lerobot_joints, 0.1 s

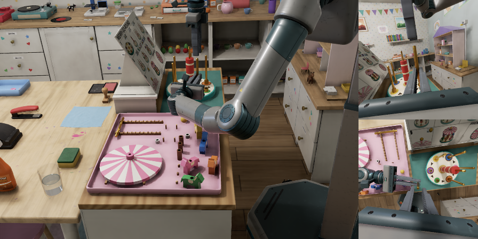R joints 80 1 -84 91 -100 96 75, 533 122 1037, 0 0 -100, 24 -97 0, 26. L joints 12 40 -34 91 138 -50 77, 533 124 923, 24 -97 0, -97 -24 0, 9. Torso joints 824. Base. Camera -224 1376 1570, 49 -71 -50, -84 -54 -5
{"right_j1.pos": 79.9, "right_j2.pos": 1.0, "right_j3.pos": -83.8, "right_j4.pos": 91.4, "right_j5.pos": -100.0, "right_j6.pos": 96.0, "right_j7.pos": 75.4, "right_grip.pos": 20, "left_j1.pos": 11.6, "left_j2.pos": 39.8, "left_j3.pos": -34.0, "left_j4.pos": 90.9, "left_j5.pos": 137.9, "left_j6.pos": -50.1, "left_j7.pos": 76.9, "left_grip.pos": 7, "t1.pos": 823.9, "forward.pos": 0.0, "left.pos": 0.0, "turn_left.pos": 0.0}

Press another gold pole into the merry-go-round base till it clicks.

{"right_j1.pos": 78.5, "right_j2.pos": 0.9, "right_j3.pos": -85.0, "right_j4.pos": 90.9, "right_j5.pos": -101.6, "right_j6.pos": 94.7, "right_j7.pos": 75.1, "right_grip.pos": 20, "left_j1.pos": 11.6, "left_j2.pos": 39.8, "left_j3.pos": -34.0, "left_j4.pos": 90.8, "left_j5.pos": 137.9, "left_j6.pos": -50.1, "left_j7.pos": 76.9, "left_grip.pos": 0, "t1.pos": 823.8, "forward.pos": 0.0, "left.pos": 0.1, "turn_left.pos": 0.0}
